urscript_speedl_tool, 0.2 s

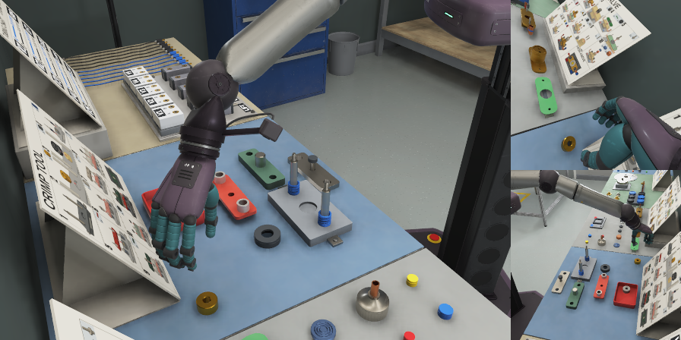R -101 479 507, 0 100 0, -38 0 -92, 56, tips 15 11 124, 21 82 125, 4 82 125, -13 82 122, -28 85 109. Camera 1401, -2 56 83, 100 4 0

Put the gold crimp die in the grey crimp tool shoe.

speedl(in_tool([0.000, -0.001, 0.072, 0.00, 0.00, 0.00]), a=5)
rq_move(106)
set_thumb([0.000, 0.000, 0.000])
set_index([0.000, 0.000, 0.000])
set_middle([0.000, 0.000, 0.000])
set_ring([0.000, 0.000, 0.000])
set_little([0.000, 0.000, 0.000])
